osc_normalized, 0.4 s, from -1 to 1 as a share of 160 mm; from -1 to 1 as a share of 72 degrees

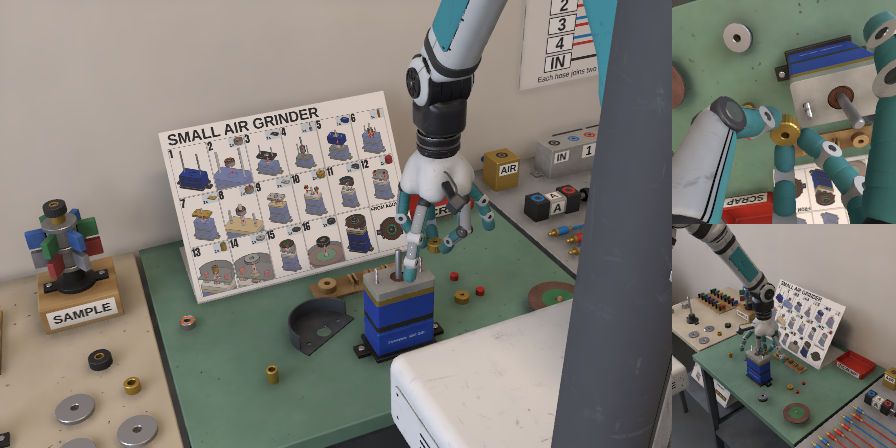R 519 -30 180, 0 0 -100, 93 36 0, 20, tips 0 -17 146, 89 -29 145, 11 15 146, -10 15 146, -89 -29 145. Base. Camera -272 417 775, 80 -29 -53, -37 -93 -5

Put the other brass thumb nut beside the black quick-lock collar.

[-0.069, -0.338, -0.361, 0.003, 0.002, 0.116, 0.94, 0.000, 0.000, 0.000, 0.000, 0.000, 0.000, 0.000, 0.000, 0.000, 0.000, 0.000, 0.000, 0.000, 0.000, 0.000, 0.000, 0.000, 0.000]
